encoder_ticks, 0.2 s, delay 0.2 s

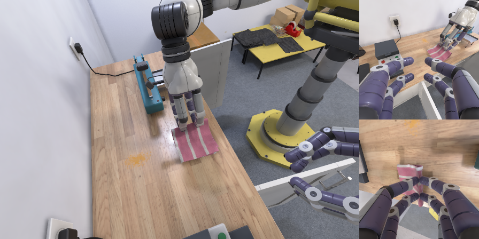R joints 85 25 -68 69 -94 88 -26, 908 -166 929, 14 31 -94, -35 -87 -34, 0, tips 30 -12 235, 29 12 235, -29 12 235, -29 -13 235. L joints 82 51 -69 101 -91 47 -91, 877 188 1055, 55 -65 -53, -76 -64 1, 33, tips 29 29 235, 29 -29 234, -29 -29 235, -29 28 235. Torso joints 529. Camera 1152 144 1469, -34 -51 -79, -76 64 -8
3015,2334,1275,2832,983,3055,1752,0,30,-12,235,29,12,235,-29,12,235,-29,-13,235,2982,2625,1260,3199,1009,2581,1015,33,29,29,235,29,-29,234,-29,-29,235,-29,28,235,529

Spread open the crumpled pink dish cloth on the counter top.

2987,2379,1276,2874,986,3045,1744,0,29,18,219,29,-30,211,-29,-29,211,-29,29,211,2982,2624,1260,3199,1009,2582,1015,32,29,29,235,29,-29,234,-29,-29,235,-29,29,235,529
